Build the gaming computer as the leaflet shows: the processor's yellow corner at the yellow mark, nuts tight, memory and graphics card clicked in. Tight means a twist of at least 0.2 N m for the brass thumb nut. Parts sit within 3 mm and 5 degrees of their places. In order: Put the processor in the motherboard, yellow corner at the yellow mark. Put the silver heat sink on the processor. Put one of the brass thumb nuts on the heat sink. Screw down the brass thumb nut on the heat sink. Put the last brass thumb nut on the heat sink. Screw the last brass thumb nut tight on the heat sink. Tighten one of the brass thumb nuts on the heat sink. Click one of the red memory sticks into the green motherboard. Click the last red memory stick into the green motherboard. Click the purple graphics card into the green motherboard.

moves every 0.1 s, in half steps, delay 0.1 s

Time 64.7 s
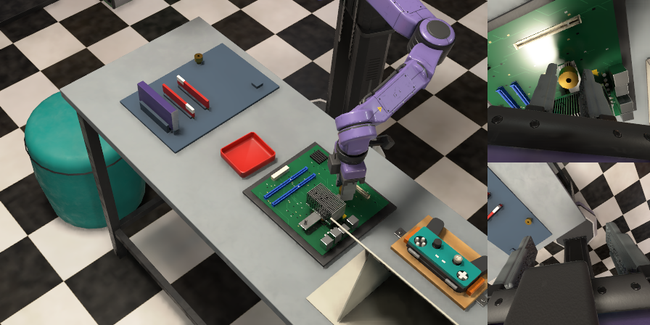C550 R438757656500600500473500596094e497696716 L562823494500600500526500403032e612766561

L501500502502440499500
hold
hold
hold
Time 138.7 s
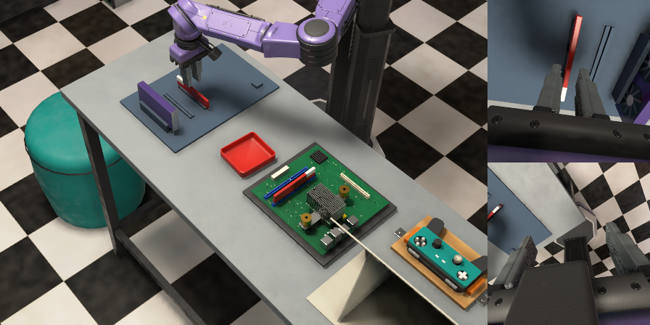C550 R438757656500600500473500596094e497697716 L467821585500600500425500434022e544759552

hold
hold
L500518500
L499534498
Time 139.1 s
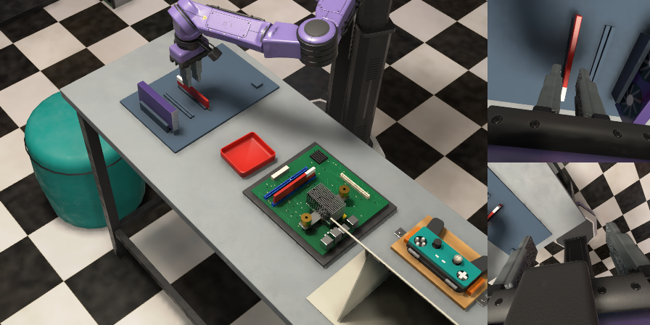C550 R438757656500600500473500596094e497697716 L467821585500600500425500434022e544759552

L500548500
L500546500
L502538499
L502526499
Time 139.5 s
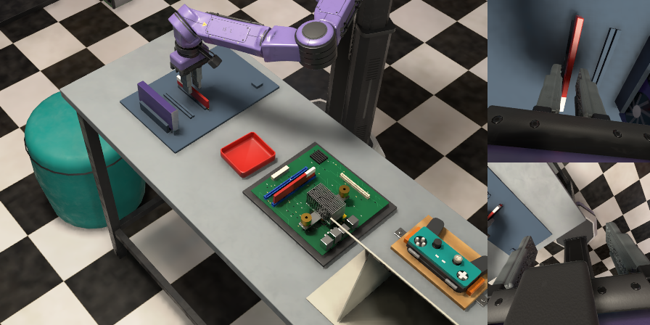C550 R438757656500600500473500596094e497697716 L467828585500600500425500434022e544761553

L500512500
hold
hold
L500500500500498500478
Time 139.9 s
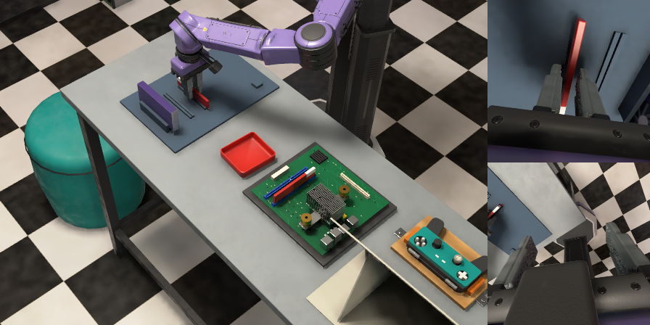C550 R438757656500600500473500596094e497697716 L467831585500600500425500434022e544762553

hold
hold
hold
L500498500
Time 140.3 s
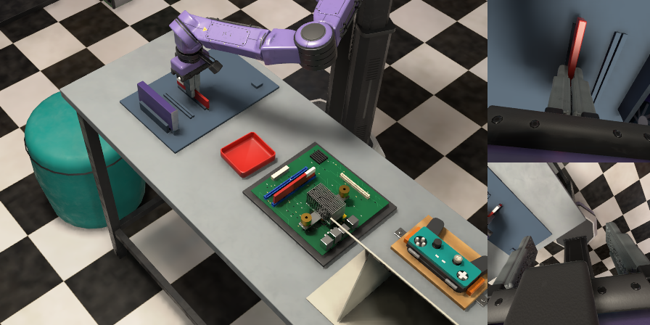C550 R438757656500600500473500596094e497697716 L467831585500600500426500433006e544762553

L500488500
L500474500e502496499
L500454500e504492498
L500444500
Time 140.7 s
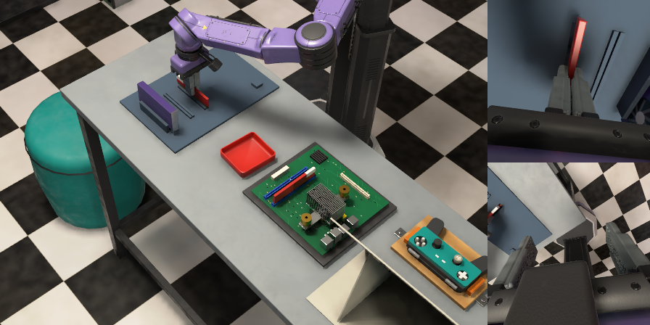C550 R438757656500600500473500596094e497696716 L467827585500600500426500433006e544762553

L500456500
hold
hold
hold
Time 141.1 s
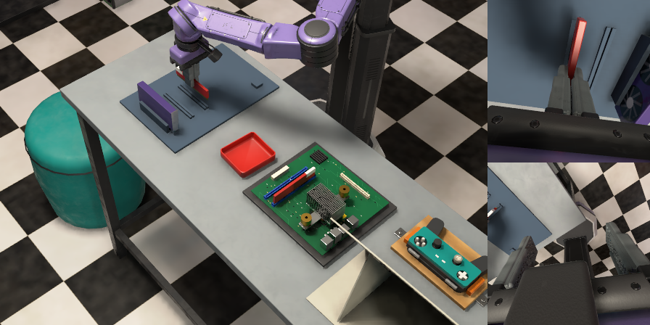C550 R438757656500600500473500596094e497696716 L467822585500600500426500433006e545760552

hold
L514486483500504500500
L532476463500510500500
L552472434500522500500
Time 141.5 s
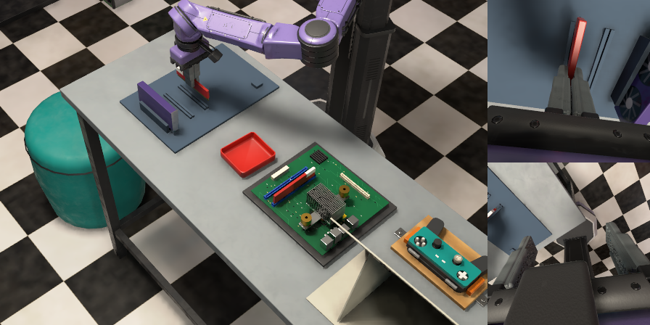C550 R438757656500600500473500596094e497696716 L468821583500600500425500434006e545760552

L567480417500536500500
L573486406500548500500
L575492405499556498500
L575496405499562498500
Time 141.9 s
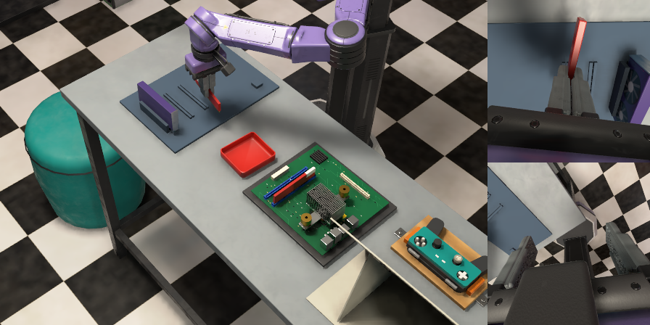C550 R438757656500600500473500596094e497696716 L482817566499600500410499457006e564756547

L575498405499564498500
L576498402500568500500
L577500404500570500500
L577502404498570501500
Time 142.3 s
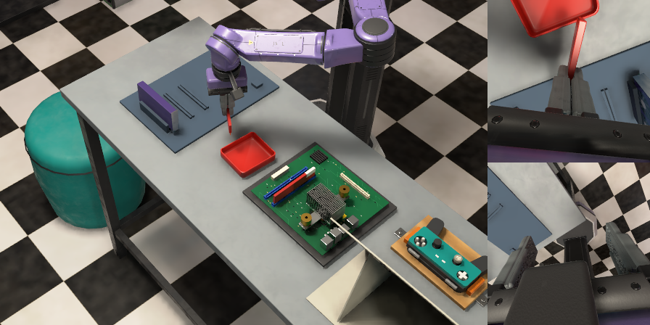C550 R438757656500600500473500596094e497696716 L494817551500600501400500493006e576754547

L577504404497570499500
L574504403497568499500
L574506403499568498500
L574508403500564500500
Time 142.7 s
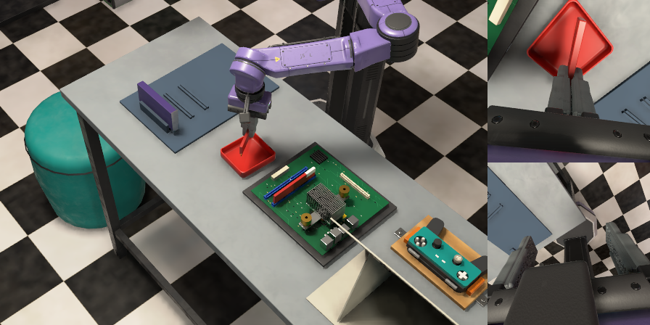C550 R438757656500600500473500596094e497696716 L509818531500600500409500540006e590752549

Re502500499 L577510404500560500500e538486512
L575512405498554501500
L573512410498548501500
L556514426498534501500
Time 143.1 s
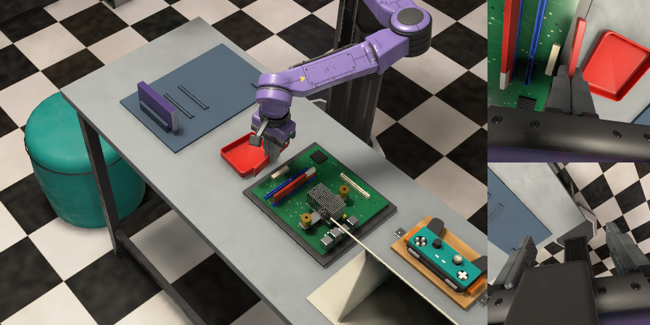C550 R438757656500600500473500596094e497696716 L521820515500600500426500567006e595750551

L543516447500518500500
L521512472499508498500
L509506490
hold
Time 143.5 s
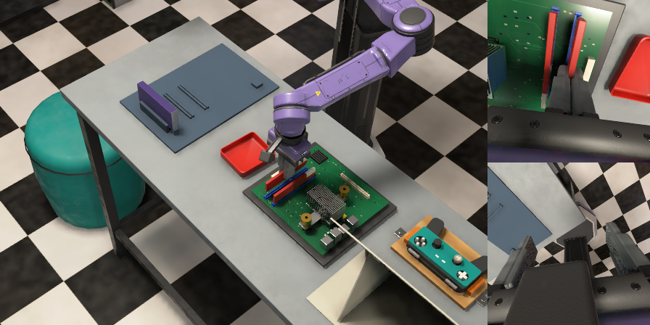C550 R438757656500600500473500596094e497696716 L528822506500600500434500575006e597750551

hold
hold
L500506500
L500512500
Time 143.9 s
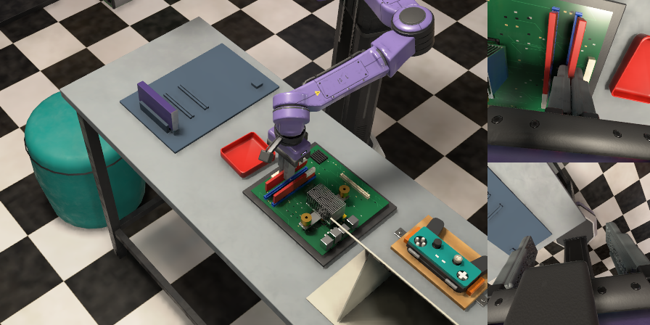C550 R438757656500600500473500596094e497696716 L528822506500600500434500576006e597750551

L501516502
L501514502
L501514502
L500512500
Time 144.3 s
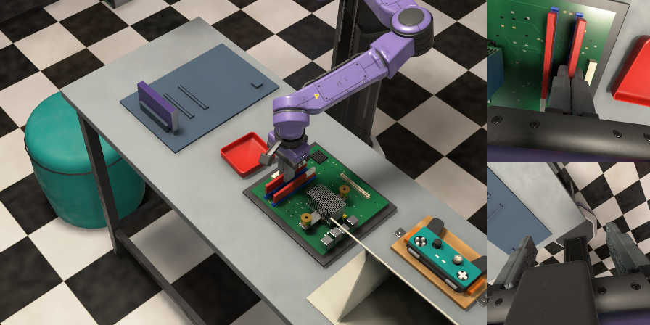C550 R438757656500600500473500596094e497696716 L528825506500600500434500575006e597750551

L500514500
L500516500
L500520500
L500524500
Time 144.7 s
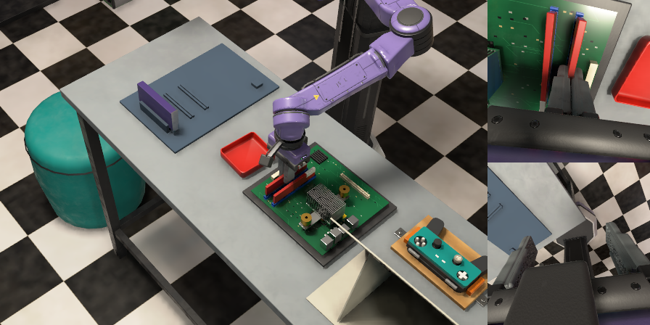C550 R438757656500600500473500596094e497696716 L528827506500600499434501575006e596750551

L500522500
hold
L500516500501500502500
hold
hold
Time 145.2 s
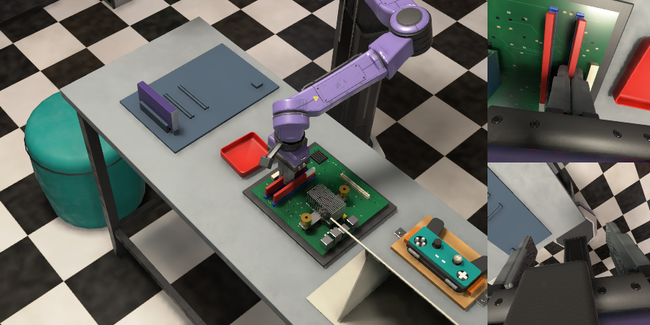C550 R438757656500600500473500596094e497696716 L528827506500600499434501575006e596751551

L500506500
L500498500
L500496500
hold
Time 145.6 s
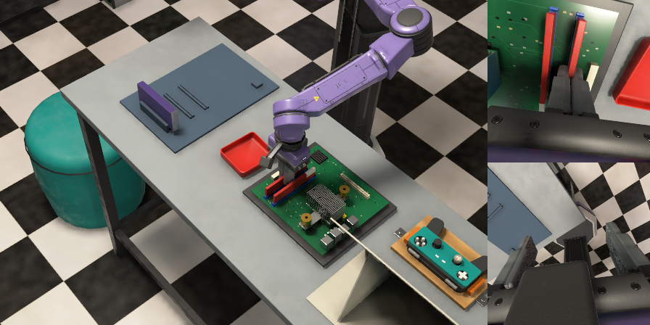C550 R438757656500600500473500596094e497696716 L528827506500600500434500575006e596751551

hold
hold
L500496500500500500515
L500496500500500500509
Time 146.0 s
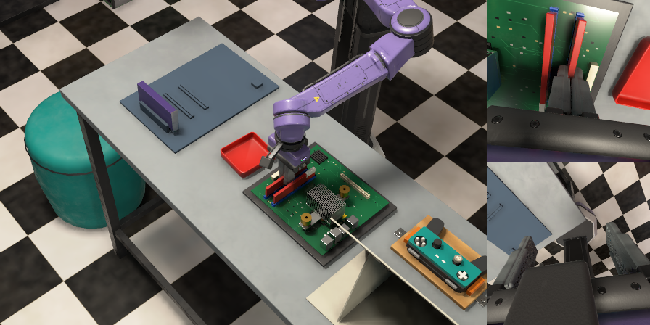C550 R438757656500600500473500596094e497696716 L528827506500600500434500575006e597750551

hold
hold
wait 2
L500472500
L499444503
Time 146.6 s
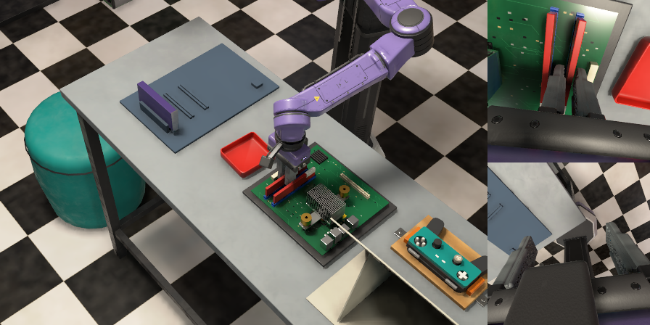C550 R438757656500600500473500596094e497696716 L528827506500600500434500575015e597750551

L485420511500498500500
L465420526500494500500
L436438545500480500500
L415462560499466498506
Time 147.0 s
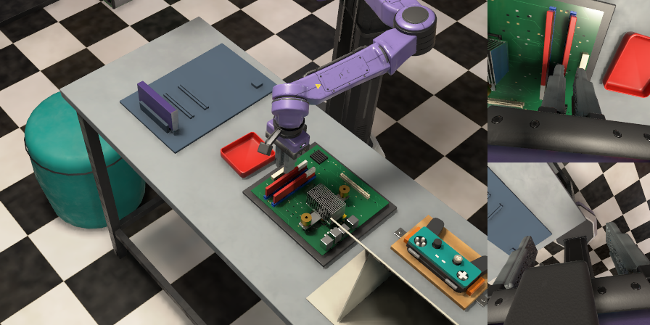C550 R438757656500600500473500596094e497696716 L526815508499600500433500574015e598750551

L401482568501452497500
L398488572502446499509
L398488572501440502500
L399488574500436500508
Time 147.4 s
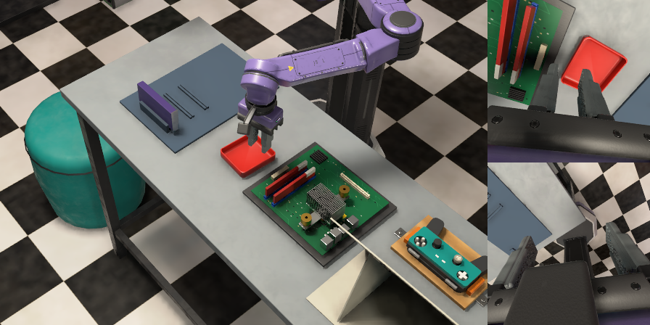C550 R438757656500600500473500596094e497696716 L510810519500600500416500555028e588751548

L401490573500432500500
L399492574500430500500
L398494572500428500500e413512500
L398494572500428500500e407516505
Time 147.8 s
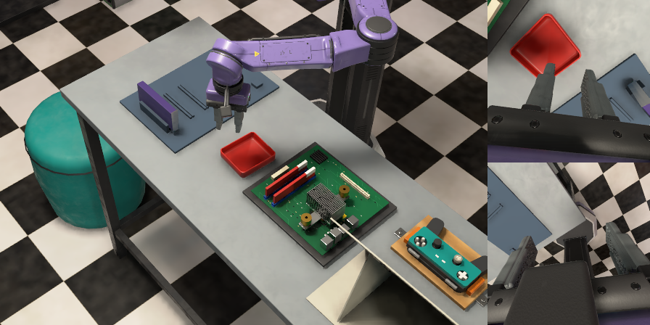C550 R438757656500600500473500596094e497696716 L491808533500600500401500516036e574753547

L400494571501428502500
L401494573501432502500
L400496571501434502500
L399498574500440500500
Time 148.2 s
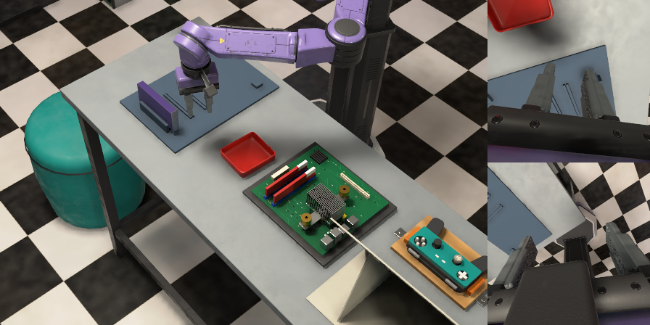C550 R438757656500600500473500596094e497696716 L473807546500600500404500472036e557755548

L400500571498444501500
L404502569498452501500e403498543
L421508555499466503500e423504539
L444512541501482502500e446506532
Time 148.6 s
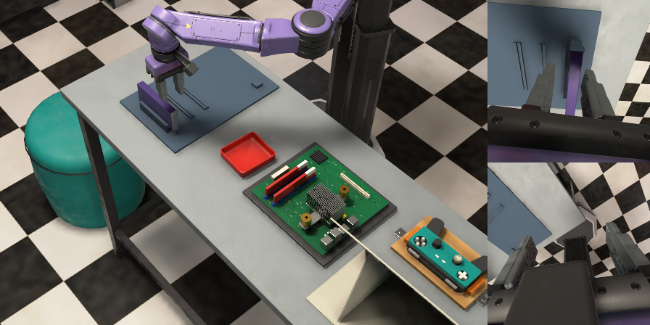C550 R438757656500600500473500596094e497696716 L455807559500600500420500440036e538754555

L470510521e475506517
hold
hold
hold
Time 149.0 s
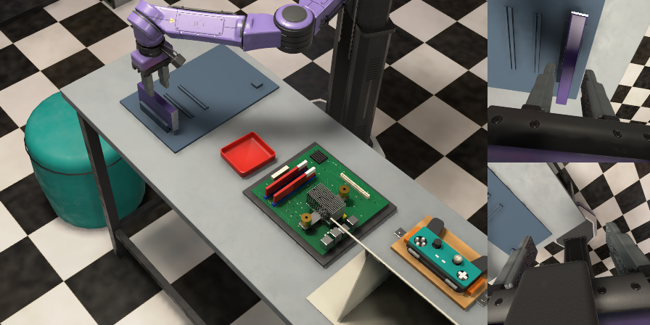C550 R438757656500600500473500596094e497696716 L447809564500600500425500433036e531755559

hold
L500522500
L499544498
L501558497
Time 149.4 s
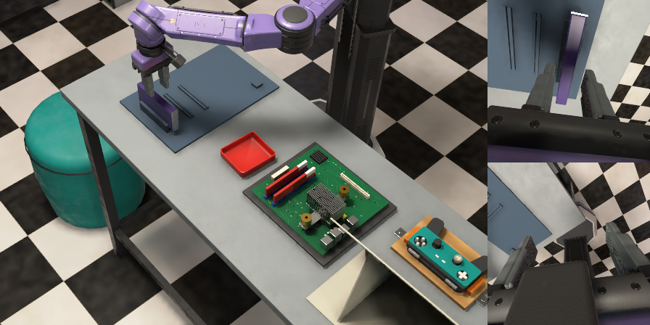C550 R438757656500600500473500596094e497696716 L447809564499600500425500434036e531755559

L499556498
L500542500
L501530502
L501514502
